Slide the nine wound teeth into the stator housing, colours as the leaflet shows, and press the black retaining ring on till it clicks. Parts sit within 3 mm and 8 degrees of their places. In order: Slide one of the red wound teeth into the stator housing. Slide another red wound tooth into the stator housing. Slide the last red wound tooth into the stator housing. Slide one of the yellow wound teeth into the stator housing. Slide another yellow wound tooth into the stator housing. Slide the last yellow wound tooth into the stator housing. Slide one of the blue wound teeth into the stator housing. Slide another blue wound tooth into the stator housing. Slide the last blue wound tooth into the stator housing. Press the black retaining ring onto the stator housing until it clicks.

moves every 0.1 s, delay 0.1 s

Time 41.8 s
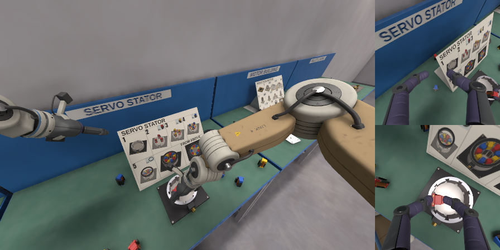C536 R489625309462590521548500588017t500483645i500517645e561530300 L422568331511571570599500484036t500527646i500474647e369526262 E499537

R501501499
R501502498
R501503498
R501504499
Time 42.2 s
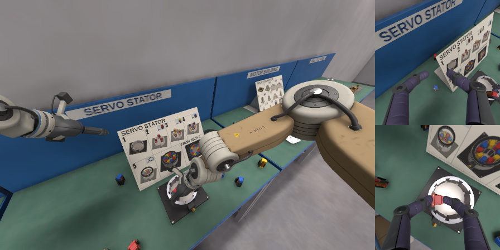C536 R489626308462590521548500587017t500483645i500517645e561531300 L422568331511571570599500484036t500527646i500474647e369526262 E499537

R501504499
R501504499
R501504499
R501504499
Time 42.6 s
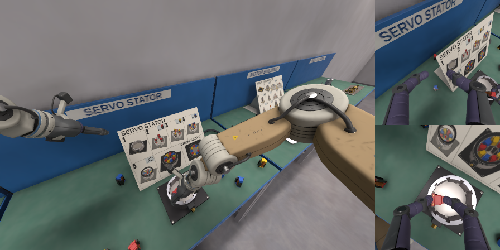C536 R489628309462590521548500588017t500483645i500517645e561533300 L422568331511571570599500484036t500527646i500474647e369526262 E499537

R501504499
R501504499
R501504499
R501504498e497503500
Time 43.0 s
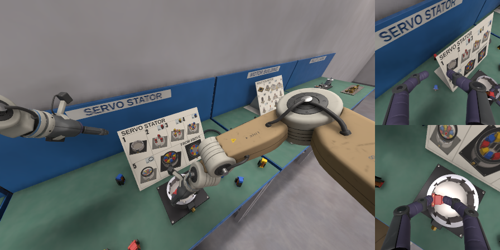C536 R489631309462590521548500587017t500483645i500517645e560535301 L422568331511571570599500484036t500527646i500474647e369526262 E499537

R501504498e497503500
R501503499e497502500
R502504499
R501504499
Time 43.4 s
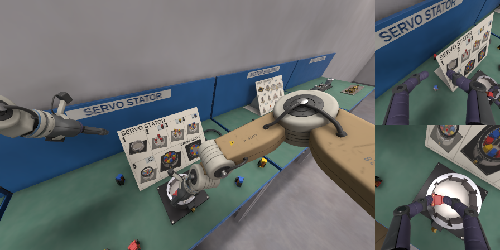C536 R489633308462590521548500588017t500483645i500517645e559536300 L422568331511571570599500484036t500527646i500474647e369526262 E499537

R501504499
R501503499
R501503499
hold
